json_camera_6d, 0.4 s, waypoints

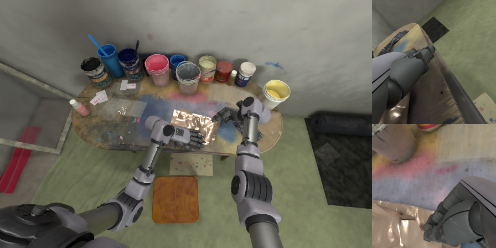R 146 -23 772, -82 45 37, 8 -54 84, 0, tips 14 40 126, 21 49 125, 5 50 126, -12 43 56, -28 40 51. L -12 106 788, 7 42 90, -99 -4 9, 29, tips 55 -104 74, 30 -143 97, 5 -153 102, -20 -144 97, -44 -122 86. Base. Camera 1248, 0 -42 -91
{"right": {"position": [0.146, -0.023, 0.772], "rotation": [-0.572, -0.711, -0.409, 0.078, -0.543, 0.836], "gripper": 0.000, "thumb": [0.014, 0.040, 0.126], "index": [0.021, 0.049, 0.125], "middle": [0.005, 0.050, 0.126], "ring": [-0.012, 0.043, 0.056], "little": [-0.028, 0.040, 0.051]}, "left": {"position": [-0.012, 0.106, 0.788], "rotation": [-0.080, 0.906, -0.417, -0.995, -0.045, 0.094], "gripper": 0.029, "thumb": [0.055, -0.104, 0.074], "index": [0.030, -0.143, 0.097], "middle": [0.005, -0.153, 0.102], "ring": [-0.020, -0.144, 0.097], "little": [-0.044, -0.122, 0.086]}, "base": [0.000, 0.000, 0.000]}

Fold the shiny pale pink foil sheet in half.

{"right": {"position": [0.146, -0.023, 0.772], "rotation": [-0.573, -0.710, -0.410, 0.078, -0.545, 0.835], "gripper": 0.000, "thumb": [0.017, 0.065, 0.116], "index": [0.020, 0.037, 0.120], "middle": [0.005, 0.039, 0.120], "ring": [-0.012, 0.042, 0.056], "little": [-0.027, 0.039, 0.051]}, "left": {"position": [-0.015, 0.109, 0.791], "rotation": [-0.085, 0.901, -0.425, -0.996, -0.059, 0.073], "gripper": 0.015, "thumb": [0.055, -0.104, 0.074], "index": [0.030, -0.143, 0.097], "middle": [0.005, -0.141, 0.113], "ring": [-0.020, -0.144, 0.097], "little": [-0.044, -0.121, 0.085]}, "base": [0.000, 0.001, 0.001]}
